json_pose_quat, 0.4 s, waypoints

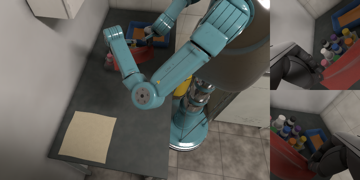R 344 109 235, -1 -3 -100, 83 -55 1, 0, tips 14 43 123, 19 50 125, 4 52 124. L 450 269 236, 2 2 -100, -84 55 -1, 0, tips 15 -39 123, 21 -52 125, 4 -49 123. Base. Camera -37 711 885, 33 -42 -84, -79 -62 0
{"right": {"position": [0.344, 0.109, 0.235], "rotation": [0.009, 0.881, 0.472, -0.011], "gripper": 0.000, "thumb": [0.014, 0.043, 0.123], "index": [0.019, 0.050, 0.125], "middle": [0.004, 0.052, 0.124]}, "left": {"position": [0.450, 0.269, 0.236], "rotation": [0.013, -0.476, 0.880, 0.003], "gripper": 0.000, "thumb": [0.015, -0.039, 0.123], "index": [0.021, -0.052, 0.125], "middle": [0.004, -0.049, 0.123]}, "base": [0.000, 0.000, 0.000]}

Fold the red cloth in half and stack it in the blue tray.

{"right": {"position": [0.345, 0.107, 0.235], "rotation": [0.009, 0.882, 0.472, -0.012], "thumb": [0.017, 0.058, 0.116], "index": [0.019, 0.037, 0.119], "middle": [0.005, 0.046, 0.122]}, "left": {"position": [0.451, 0.268, 0.236], "rotation": [0.013, -0.476, 0.880, 0.004], "thumb": [0.017, -0.058, 0.116], "index": [0.020, -0.038, 0.119], "middle": [0.004, -0.047, 0.122]}, "base": [0.017, -0.017, -0.161]}
